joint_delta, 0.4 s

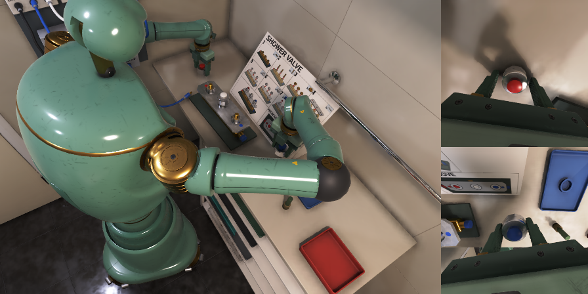R joints 110 56 -119 108 -113 83 -153, 460 -295 921, 0 0 -100, 0 -100 0, 47. L joints 70 27 -69 55 96 -99 56, 599 264 817, 0 0 -100, 0 -100 0, 64. Torso joints 319. Base. Camera -110 -510 1762, 42 36 -84, 71 -70 6

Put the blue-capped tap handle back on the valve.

R517430535518516540565490 L500500500499500500499500 B500500500
